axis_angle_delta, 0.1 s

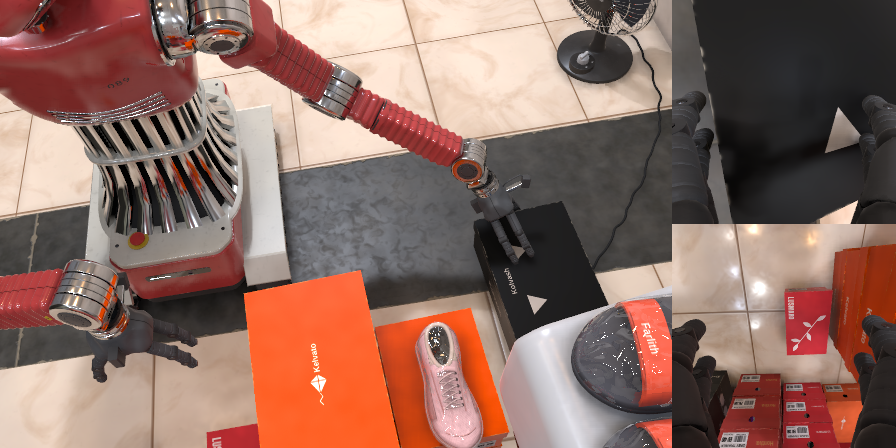R 580 33 454, 0 0 -100, 0 100 0, 126, tips 18 -74 147, 18 74 147, -18 74 147, -18 -74 147. L 267 770 106, 36 44 -82, 93 -14 33, 126, tips 18 74 147, 18 -74 147, -18 -74 147, -18 79 144. Camera 1010 385 1432, -54 -1 -84, 13 99 -10

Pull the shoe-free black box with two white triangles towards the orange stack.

right position: 0.0 0.0 -0.1; rotation: -0.81 0.58 -0.02 0.1
left position: 0.8 -1.0 -0.9; rotation: -0.08 0.52 0.85 1.8; thumb: 0.0 0.0 0.0; index: 0.0 0.1 0.0; middle: 0.0 0.0 0.0; ring: 0.0 -0.6 0.3
